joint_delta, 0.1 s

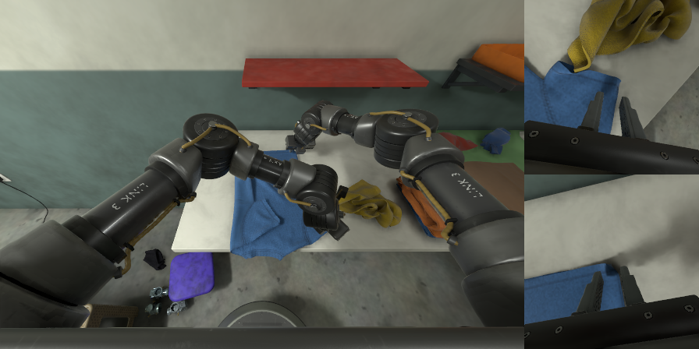R joints 85 10 -107 52 -49 -13 -50, 771 -150 832, 52 3 -85, 5 -100 0, 28. L joints 86 -20 -108 90 -54 -29 -40, 409 -226 829, 30 -42 -86, -82 -57 0, 26. Torso joints 698. Base. Head 0 49. Camera 129 -1 1391, 66 0 -75, 0 -100 0

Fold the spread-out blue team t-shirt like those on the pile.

R488495496485513501493500 L488499489492513494489500 B500500500
